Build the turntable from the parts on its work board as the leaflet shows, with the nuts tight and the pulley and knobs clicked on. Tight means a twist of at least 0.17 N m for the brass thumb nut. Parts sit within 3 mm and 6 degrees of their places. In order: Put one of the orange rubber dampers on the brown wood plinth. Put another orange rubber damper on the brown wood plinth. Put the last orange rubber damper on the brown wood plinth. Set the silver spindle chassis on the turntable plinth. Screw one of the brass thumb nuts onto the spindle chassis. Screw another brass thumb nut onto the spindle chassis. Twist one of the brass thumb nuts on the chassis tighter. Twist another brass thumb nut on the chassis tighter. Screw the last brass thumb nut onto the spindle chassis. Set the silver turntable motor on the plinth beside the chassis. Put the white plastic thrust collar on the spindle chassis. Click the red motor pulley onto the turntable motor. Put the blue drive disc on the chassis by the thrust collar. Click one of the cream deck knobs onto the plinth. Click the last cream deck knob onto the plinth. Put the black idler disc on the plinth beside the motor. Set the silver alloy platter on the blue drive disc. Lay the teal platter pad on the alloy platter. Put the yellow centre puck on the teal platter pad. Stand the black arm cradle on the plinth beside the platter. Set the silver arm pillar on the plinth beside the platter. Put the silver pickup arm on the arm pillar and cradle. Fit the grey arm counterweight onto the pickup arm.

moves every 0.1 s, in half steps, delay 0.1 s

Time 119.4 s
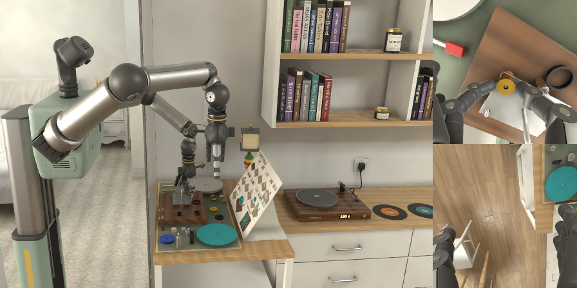C518 R504625570500600500496500600126t500425645i523574647m500574647r477574647e443550528 L471719724497600504560505420025t500523645i523415642m500480646r477413641e418606750

L498498497500394500500t500501500i500494497m500498500r500495497
L498498497500394500500i500489493r500490493
L498498497500394500500i500487491r500488492e500508500
L497498500500394500500t500497499i500488490m500502500r500488491
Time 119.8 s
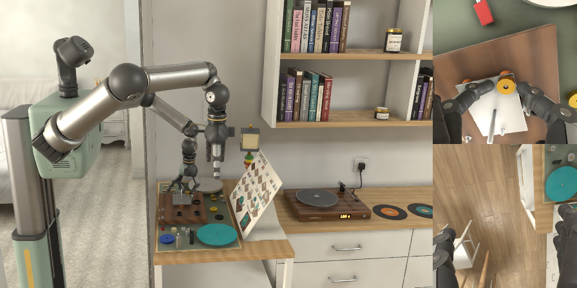C518 R504625570500600500496500600126t500425645i523574647m500574647r477574647e443550528 L470719723495600500599505487028t500524645i523408637m500478646r477407637e417608750

L499498498500392500500i500492493
L497498500500406500500t500494498i500498498m500507498r500498498
L499498498500482500500t500497500i500498498m500502500r500499499
L499498498500562500500t500498499i500499500m500503499
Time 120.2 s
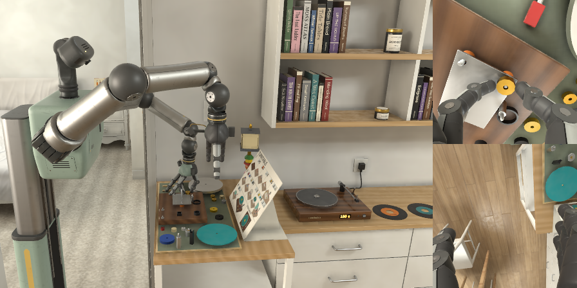C518 R504625570500600500497500600126t500425645i523574647m500574647r477574647e443550528 L471719723496600497585505553022t500522644i523399630m500482646r477399630e415610751

L499498498503600500500t500494498i500503503m500509497r500503502e520488489
L499498498502608499500t500490497i500506505m500515495r500506505
L499496498500608500500i500506505m500513495r500506505
L497496500500606500500t500491497i500506505m500514495r500506505
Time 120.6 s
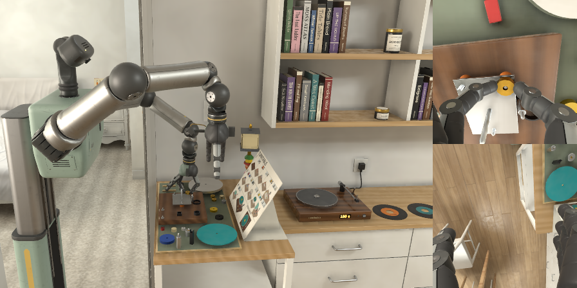C518 R504625570500600500496500600126t500425645i523574647m500574647r477574647e443549528 L471719724495600501599505484018t500520644i523402633m500484645r477402633e417608750

L497496500500608500500i500506505r500506505e513488494
L496498498502606499500i500507505r500507505
L498496497502606499500m500512496r500507504
L499496498500608500500t500494498i500502501m500509497r500502502
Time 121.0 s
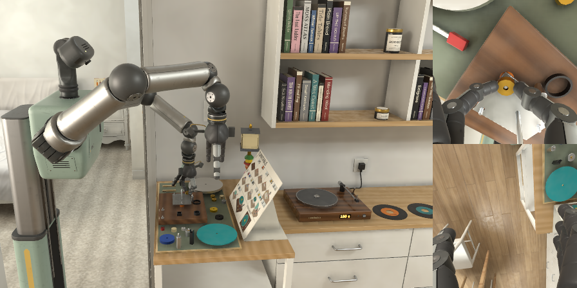C518 R504625570500600500497500600126t500425645i523574647m500574647r477574647e443550528 L471719724498600504557505418018t500520644i523409639m500484645r477409639e418606750

L498498497500608500500t500498499i500498498m500503499r500497498e507486497
L496496498500594500500t500501500i500497498m500500499
L496496498500518500500i500498499m500499500r500497498
L497498500500438500500t500501500i500500501
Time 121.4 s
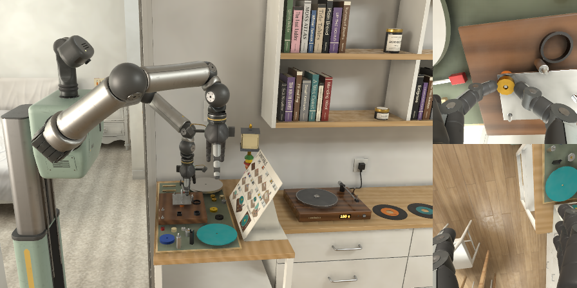C518 R504625570500600500496500600126t500425645i523574647m500574647r477574647e443550528 L471719724501600505492505400021t500521644i523408638m500483646r477409638e418603750

L497498500500400500500t500501500i500499500m500499500
L499498498500392500500t500502500m500499500
L499498498500392500500m500499500
L497498500500392500500e503508498
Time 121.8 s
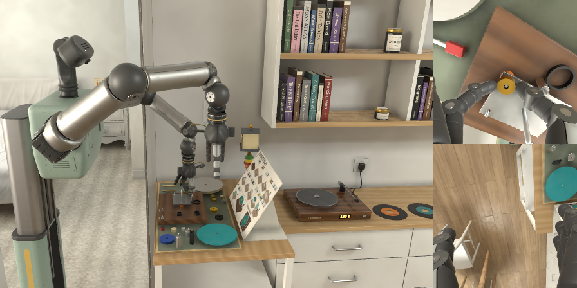C518 R504625570500600500496500600126t500425645i523574647m500574647r477574647e443550528 L470719724497600504560505420024t500523644i523408638m500482646r477407637e418606750

L496498498500394500500i500496497m500498500r500496497
L498498497500394500500i500494495m500497500r500494495
L499496498500394500500
L499496498500392500500i500493494m500500501r500493494
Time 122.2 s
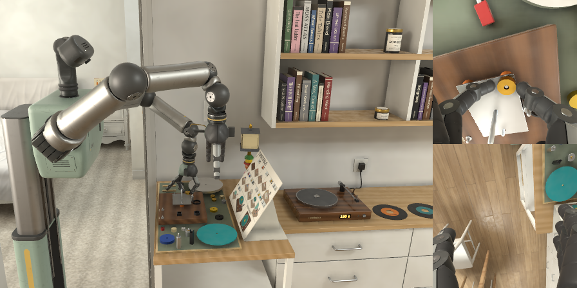C518 R504625570500600500496500600126t500425645i523574647m500574647r477574647e443550528 L470719723495600500599505487026t500524644i523404635m500479646r477404635e417608750

L498498497500392500500t500496501m500503501e498506501
L498498497500408500500t500498499i500497498m500504499r500497497
L500498497500482500500t500500501i500498499m500501500r500498498
L499500498500562500500t500498499m500503499r500499499
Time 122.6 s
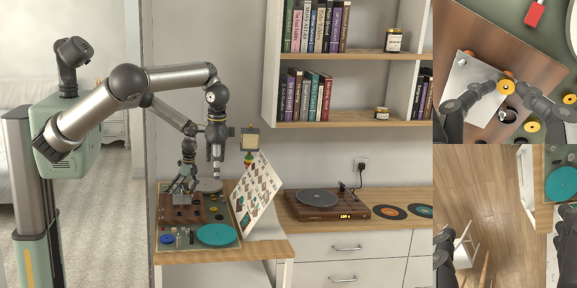C518 R504625570500600500497500600126t500425645i523574647m500574647r477574647e443550528 L470719723496600497585505553023t500522645i523398630m500482646r477399630e415609751

L500498497500600500500t500494499i500501501m500508498r500502502
L498498497502608499500t500490497i500506505m500514495r500506505
L499498498502608499500t500490497m500515495e517486492
L499496498500608500500t500491497i500506505r500506505
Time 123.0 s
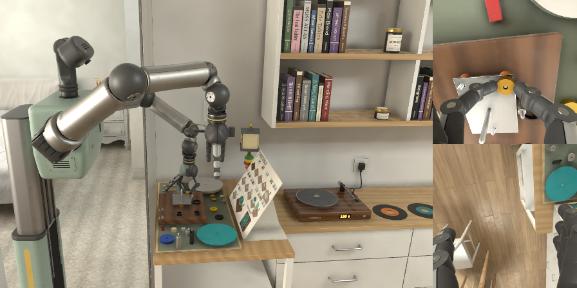C518 R504625570500600500496500600126t500425645i523574647m500574647r477574647e443550528 L470719723496600501599505484018t500520644i523401632m500484646r477401632e417609750

L499496498500608500500i500506505m500512496r500506505
L499498498500606500500t500493498i500507505m500511496r500507505
L499498498502608499500t500494498i500507505m500509497r500507504
L499498498502608499500t500496499i500503502m500506498r500504503e507486497
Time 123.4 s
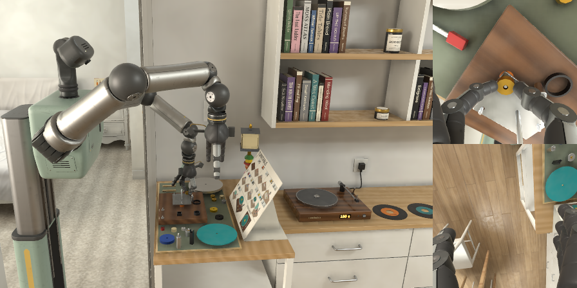C518 R504625570500600500496500600126t500425645i523574647m500574647r477574647e443550528 L471719723497600504557505418018t500520644i523408638m500484646r477409638e418606750

L499498498500608500500t500499500i500498498m500502500r500498499
L499496498500592500500t500501500i500495497m500499500r500495497
L497498500500518500500
L497498500500438500500t500501500
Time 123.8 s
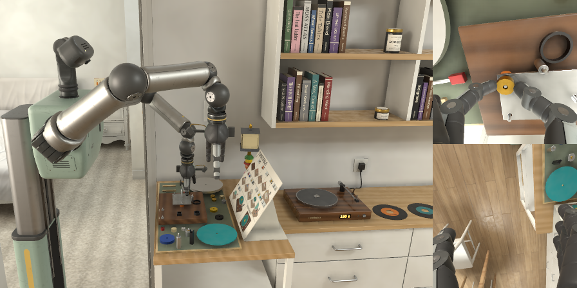C518 R504625570500600500496500600126t500425645i523574647m500574647r477574647e443550528 L471719723501600505492505400021t500521645i523407637m500482646r477408638e418603750

L496498498500400500500t500501500m500499500
L498498497500392500500t500502500m500498500
L498498497500394500500e511508494
L499498498500394500500
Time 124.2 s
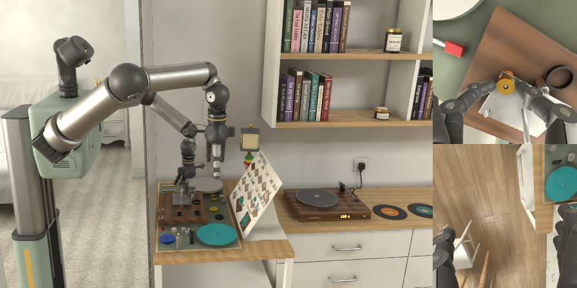C518 R504625570500600500496500600126t500425645i523574647m500574647r477574647e443550528 L470719723497600504560505420024t500523645i523406636m500481646r477406637e418606750

L499498498500394500500i500497497m500498500r500496497
L496498498500392500500i500494495m500498500r500494495
L496498498500392500500i500493494m500498500r500493494
L497496500500394500500t500499500i500494495m500501500r500495495e494506502
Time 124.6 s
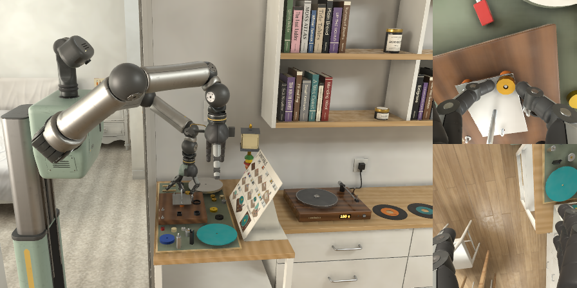C518 R504625570500600500496500600126t500425645i523574647m500574647r477574647e443550528 L470719723495600500599505488027t500523645i523402633m500479646r477402634e417608750

L497496500500392500500m500501500
L499498498500400500500t500496499i500501500m500506498r500497497
L499498498500438500500t500499500i500499499m500501500r500496496
L499498498500478500500
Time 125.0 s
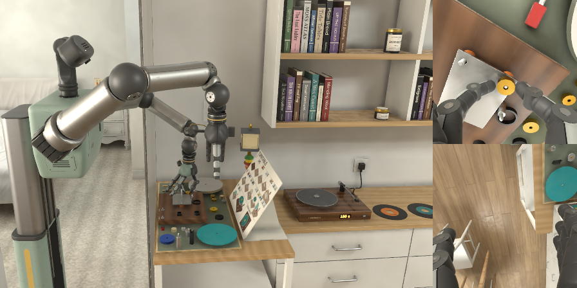C518 R504625570500600500496500600126t500425645i523574647m500574647r477574647e443550528 L470719723496600497581505558022t500522644i523399631m500482646r477402634e415610751

Lt500497499i500500501m500505499r500496496
Lt500492498i500505504m500512496r500499499
L496498498500508500500t500500501i500501500m500500501r500495495
L497496500500544500500t500499500m500501500r500495495
